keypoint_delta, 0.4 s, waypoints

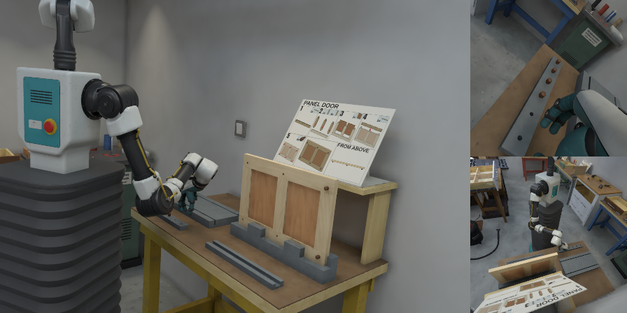R -160 537 1555, 0 100 1, -63 -1 78, 32, tips 15 23 124, 24 71 125, 6 71 125, -10 40 66, -22 39 60. Base. Camera 607, 1 19 98, 100 -8 0

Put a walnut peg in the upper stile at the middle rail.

R498501506503500495498501502t500500500r500500500l500500500 B534587500
